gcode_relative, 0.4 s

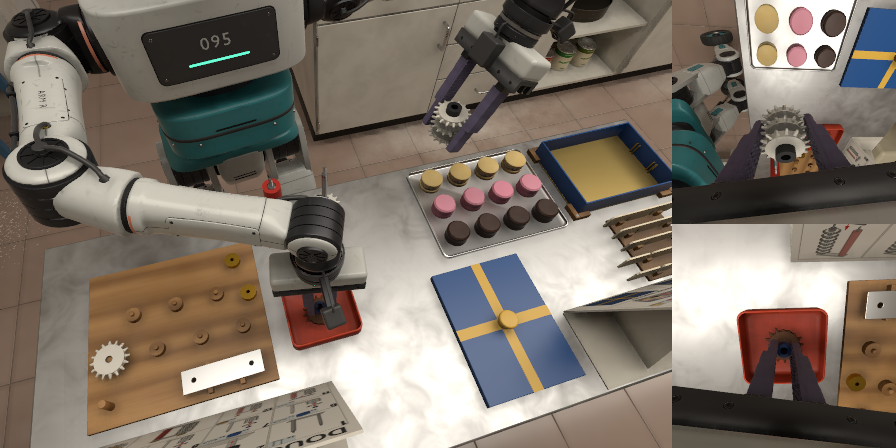R 523 20 913, 0 1 -100, -30 -95 -1, 18. L 381 298 1083, 4 -42 -91, 100 8 0, 56. Base. Camera 741 -61 1573, -46 22 -86, 40 92 2

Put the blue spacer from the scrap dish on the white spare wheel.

T1 G91 G1 X-3.6 Y-31.2 Z31.4 A-0.5 B-0.2 C-2.1 S11.7
T2 G91 G1 X0.0 Y0.0 Z0.0 A0.0 B0.0 C0.0 S46.8
